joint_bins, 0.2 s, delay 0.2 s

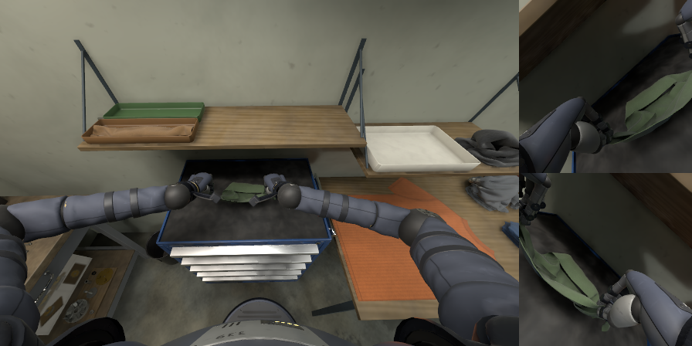R joints 51 31 -80 106 10 -65 69, 539 -37 1060, 19 5 -98, 95 25 20, 0, tips 15 38 125, 22 50 126, 3 48 126, -12 47 121, -27 49 109. L joints 65 55 -97 115 13 -53 82, 535 196 1072, 20 -3 -98, -97 13 -20, 0, tips 11 -41 124, 19 -48 125, 4 -50 126, -13 -47 121, -28 -49 109. Torso joints 936. Base. Head 0 49. Camera 128 0 1644, 66 0 -75, 0 -100 0

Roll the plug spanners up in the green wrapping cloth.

129 127 131 127 122 127 131 0 128 128 128 128 128 128 128 128 128 128 128 128 128 128 128 128 129 131 126 123 130 130 0 128 128 128 128 128 128 128 128 128 128 128 128 128 128 128 128 128 128 128 128 128
